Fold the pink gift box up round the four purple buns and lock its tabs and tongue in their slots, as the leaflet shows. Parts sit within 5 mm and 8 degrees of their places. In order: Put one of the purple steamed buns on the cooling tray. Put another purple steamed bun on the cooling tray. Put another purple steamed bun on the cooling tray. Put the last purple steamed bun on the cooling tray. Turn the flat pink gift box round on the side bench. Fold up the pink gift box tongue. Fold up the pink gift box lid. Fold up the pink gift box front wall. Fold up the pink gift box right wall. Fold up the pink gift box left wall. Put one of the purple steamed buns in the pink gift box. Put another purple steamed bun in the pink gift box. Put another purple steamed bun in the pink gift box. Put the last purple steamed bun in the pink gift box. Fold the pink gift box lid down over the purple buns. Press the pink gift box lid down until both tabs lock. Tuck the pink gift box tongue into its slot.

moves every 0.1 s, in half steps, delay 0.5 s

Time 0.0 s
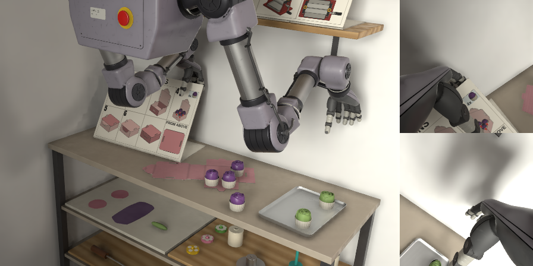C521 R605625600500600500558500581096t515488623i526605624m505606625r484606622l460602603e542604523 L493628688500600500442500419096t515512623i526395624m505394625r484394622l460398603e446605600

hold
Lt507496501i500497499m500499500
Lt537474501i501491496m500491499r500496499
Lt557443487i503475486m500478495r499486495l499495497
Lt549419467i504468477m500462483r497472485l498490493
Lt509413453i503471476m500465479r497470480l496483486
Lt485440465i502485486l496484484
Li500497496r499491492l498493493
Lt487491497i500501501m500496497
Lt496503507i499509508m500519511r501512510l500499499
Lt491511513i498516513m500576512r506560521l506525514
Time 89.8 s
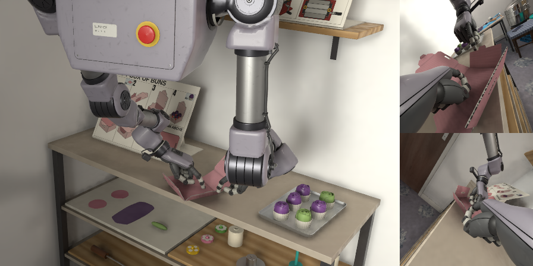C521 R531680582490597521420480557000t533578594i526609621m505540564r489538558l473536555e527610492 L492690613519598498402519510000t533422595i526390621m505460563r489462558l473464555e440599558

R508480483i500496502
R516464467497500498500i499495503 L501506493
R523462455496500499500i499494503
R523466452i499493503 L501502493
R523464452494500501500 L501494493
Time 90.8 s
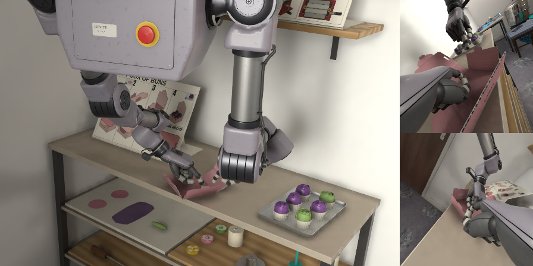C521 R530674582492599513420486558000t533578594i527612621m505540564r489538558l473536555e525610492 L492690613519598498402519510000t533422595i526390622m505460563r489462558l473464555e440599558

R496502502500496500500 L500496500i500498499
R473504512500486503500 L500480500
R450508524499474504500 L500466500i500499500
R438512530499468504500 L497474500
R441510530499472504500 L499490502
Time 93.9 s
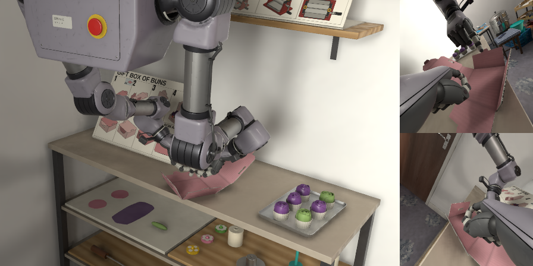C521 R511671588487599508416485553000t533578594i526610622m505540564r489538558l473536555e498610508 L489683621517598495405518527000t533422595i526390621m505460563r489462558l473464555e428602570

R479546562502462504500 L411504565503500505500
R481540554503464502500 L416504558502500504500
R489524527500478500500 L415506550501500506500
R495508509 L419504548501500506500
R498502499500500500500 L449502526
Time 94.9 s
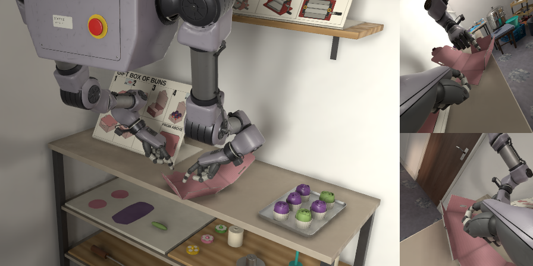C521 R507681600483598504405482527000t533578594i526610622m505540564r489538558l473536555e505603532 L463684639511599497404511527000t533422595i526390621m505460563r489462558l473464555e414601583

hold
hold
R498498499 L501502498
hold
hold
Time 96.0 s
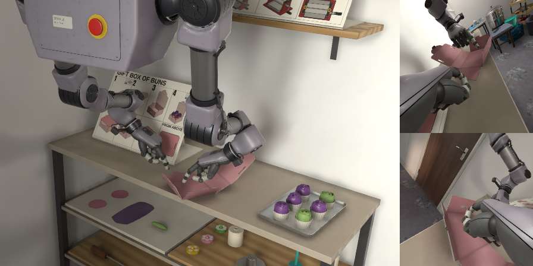C521 R507681599483598505405482527000t533578594i526610622m505540564r489538558l473536555e504604531 L461684640510599497404510527000t533422595i526390621m505460563r489462558l473464555e414601583

Ri500499500 L510502485i500501500
L505502484500500500500
R498506496i500496501 L503502487
Ri500496502 L501500488
Ri500497502 L503494490497502500500
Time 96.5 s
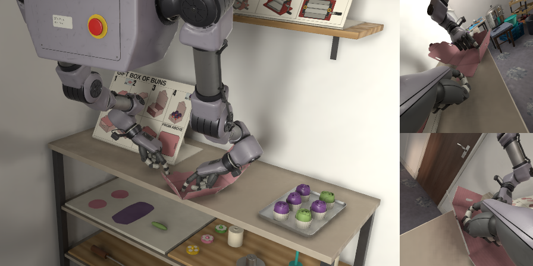C521 R506690600482598505405482527000t533578594i527612621m505540564r489538558l473536555e508601537 L461689639510599497404510527000t533422595i527389621m505460563r489462558l473464555e416599587

Ri500496502 L504488488490504500500i501495499
Ri499495502 L507482488484504500500i501494498
L508480483483504499500
Ri499495502 L510478477481504498500i501492497
Ri499494502 L514482470481504498500i501489497
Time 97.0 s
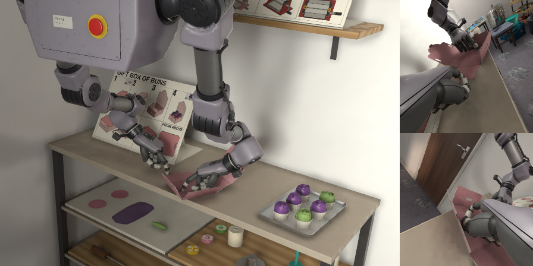C521 R506691600481598505405481526000t533578594i527613620m505540564r489538558l473536555e509600538 L462688638510599497404511526000t533422595i526395623m505460563r489462558l473464555e415601584

L517484465483504499500i501488496
L518488458i501489496
L520496452i501492496
L523504449503502502500i501494497
L521506451508500503500i500498499
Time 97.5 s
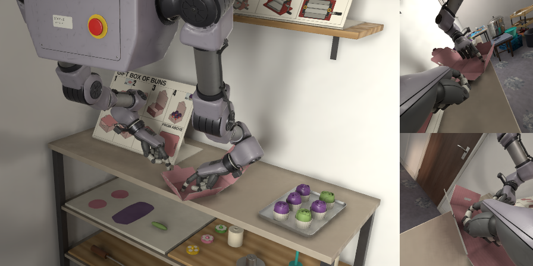C521 R506690600481598505405480526000t533578594i527611621m505540564r489538558l473536555e509600538 L464682634511598483405516526000t533422595i526394623m505460563r489462558l473464555e416599586

L518512451512500504500i500504502
Ri499495502 L515514461512498504500i499510505
L509510479509498505500i499512506
Ri499494503 L502502494i499511505
L493482515
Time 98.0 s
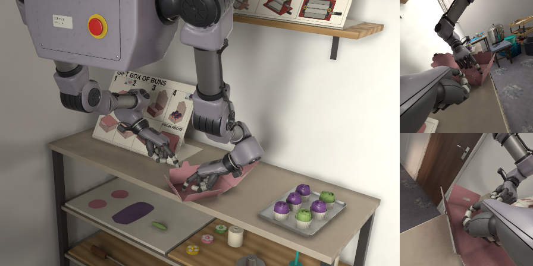C521 R506690600481598505406480526000t533578594i527611621m505540564r489538558l473536555e509600538 L470679623513597480405518527000t533422595i528377615m505460563r489462558l473464555e416604574

R498506499 L484466530502500501500i500505502
L477460545504500501500
R497502498i499495502 L476462550504500501500i500501500
R497494498 L477462545507500501500i500498499
R497486498 L479460539509500502500
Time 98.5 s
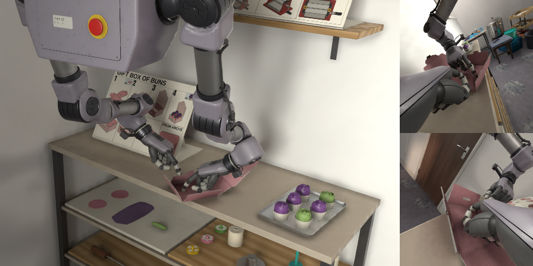C521 R506690600481598505406480526000t533578594i527611621m505540564r489538558l473536555e509600538 L472681619511598487405515527000t533422595i527388621m505460563r489462558l473464555e418606566

R498488499i500496501 L487474523
R500494500i500501499 L497492508
Ri500504498
hold
R499494502 L500496500
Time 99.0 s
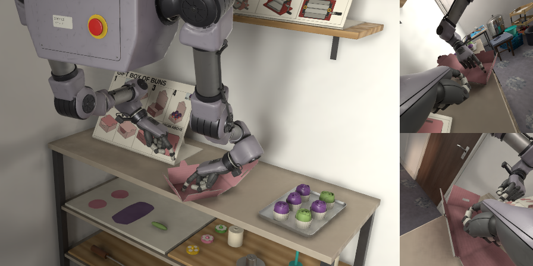C521 R506689600482598505405481527000t533578594i526608623m505540564r489538558l473536555e508601537 L466670631511599492405513527000t533422595i526391621m505460563r489462558l473464555e414605572

R500462503 L500472500
R503426502 L497450500
R502410501 L497462500
R499416502 L498490499
R500446500
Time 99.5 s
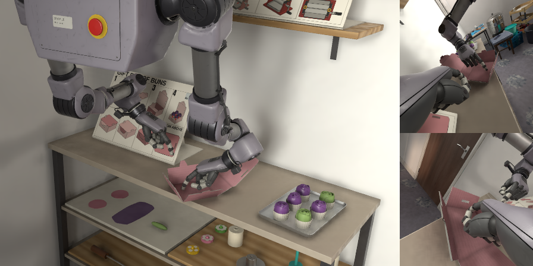C521 R506688599483598505405482527000t533578594i526609622m505540564r489538558l473536555e507602535 L465668633510599493405512527000t533422595i526390621m505460563r489462558l473464555e413605573

R498482499
L500500500
hold
hold
hold
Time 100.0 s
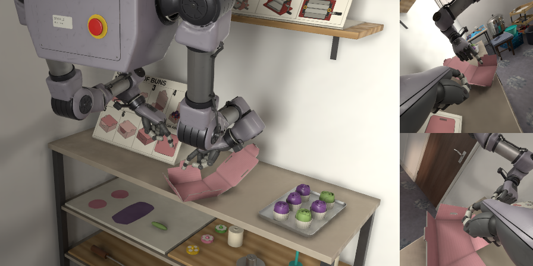C521 R506668600483598505405483527000t533578594i526610621m505540564r489538558l473536555e501605528 L465660633510599493405512527000t533422595i526390621m505460563r489462558l473464555e412606571

Rt500498503
Rt499485515i500499501m500500502r500500501
Rt494456530i500497502m500501505r500501503l500500501
Rt487430528i499496503m500502507r500501505l500501502
Rt486433514m500501506r500502506l500501504
Rt488451499i500497501m500502505l500501504
Rm500502504r500501503
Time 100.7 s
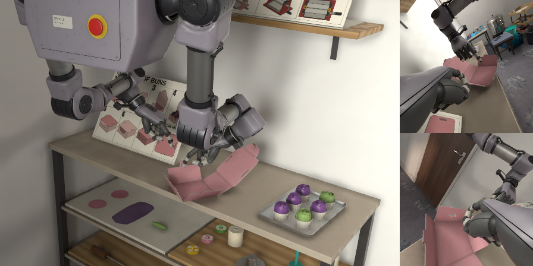C521 R506668600483598505405482527000t533574599i526610622m505540564r489538558l473536555e500605528 L465660633510599493405512528000t533422595i526390621m505460563r489462558l473464555e412606571

Rt497489497m500502502
hold
hold
hold
R523500462500502497500t499507501i499493501
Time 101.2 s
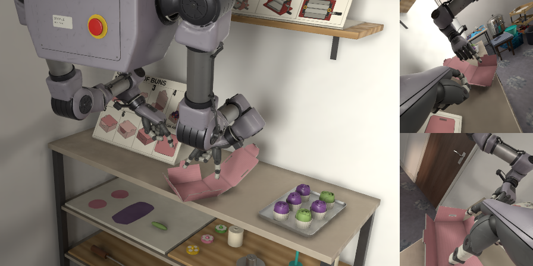C521 R506668600483598505405482527064t517494625i526605625m505542573r489540565l473537559e500605528 L465660633510599493405512528000t533422595i526390621m505460563r489462558l473464555e412606571

R544498425500504497500t500511501i499489501
R554498405498504496500t500512501i499488501
R554498410498504496500t500511500
R551498410498504496500t500506500i500494500
R552498409498504496500t500502500i500498500
R551500413498504496500t500505500i500494500m500500498r500500498l500500499
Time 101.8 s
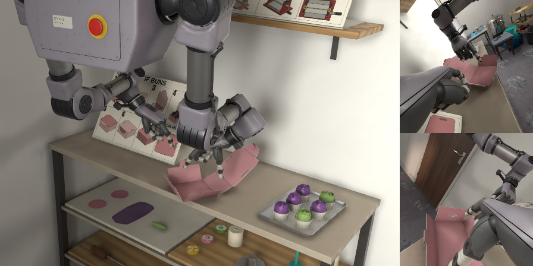C521 R509667595484599505405483528065t515492624i525600625m505544574r489540566l473537560e502607520 L464660633510599493405512528000t533422595i526390621m505460563r489462558l473464555e412606571

R553500414500504497500t500502500i500498500m500500501r500501500l500501500
R554500413498504499500t500504500i500496500m500499500
R553500414497504498500t500499500i500501500m500500501r500500501l500500501
R551500413498504496500t500499500
R551500410498504496500i500501500
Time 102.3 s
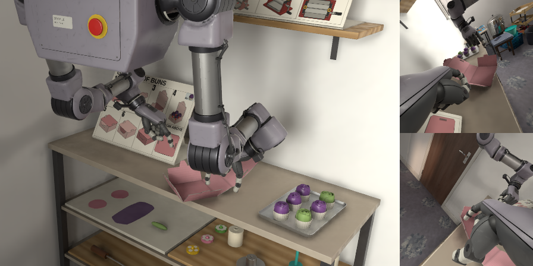C521 R522667573488599504406487532047t515504624i524589625m505544574r489540566l473537560e509610500 L465660633510599493405512527000t533422595i526390621m505460563r489462558l473464555e412606571

R551500413500504497500
R555502411500504497500
R554502413498504496500
R550502414498504496500
R550502414498504496500
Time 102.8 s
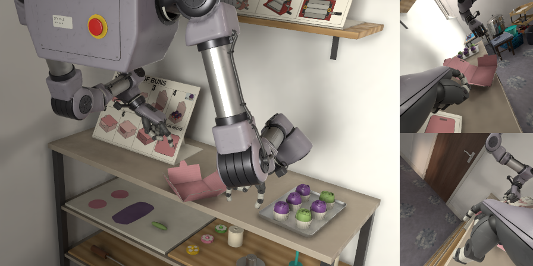C521 R536667549491600503407491535043t515506624i524586626m505543574r489540566l473538560e526603474 L464660633510599493405512527000t533422595i526390621m505460563r489462558l473464555e412606571

R553502414498504496500
R553500414500504497500
R554498410500504497500
R554496410498504496500
R548498420498504496500
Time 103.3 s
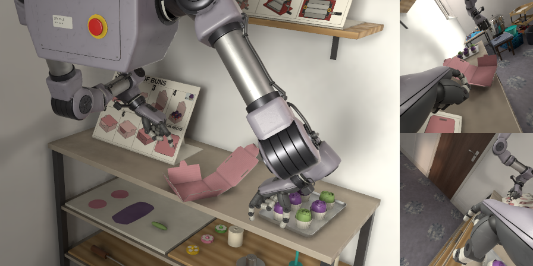C521 R550667525495600502408495539044t515506624i524587626m505544574r489540566l473538560e544583454 L465660633510599493405512528000t533422595i526390621m505460563r489462558l473464555e412606571

R530498452
hold
hold
hold
B501500501
